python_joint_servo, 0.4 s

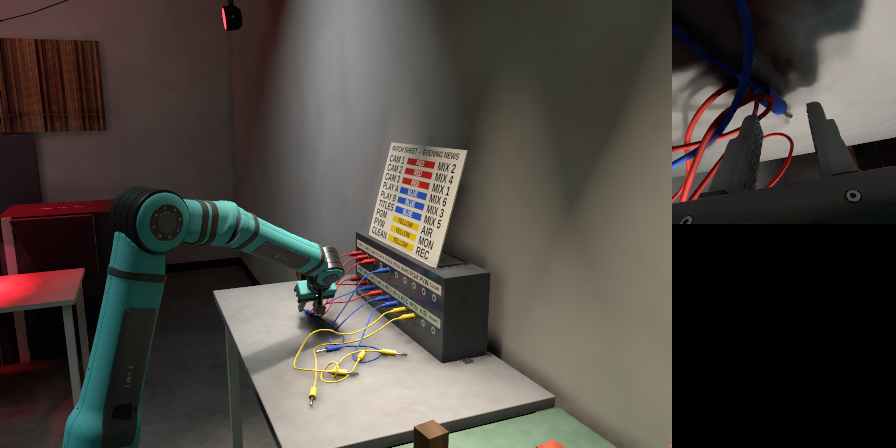R joints -41 12 105 49 53 -91, 538 590 35, -17 65 -74, -97 -25 1, 36. Camera 390 -941 604, 15 97 -20, 99 -15 -1
arm.servo_j([-0.712, 0.210, 1.831, 0.854, 0.925, -1.581])
arm.gripper.move(0.036)

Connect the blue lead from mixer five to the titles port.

arm.servo_j([-0.706, 0.234, 1.835, 0.871, 0.909, -1.612])
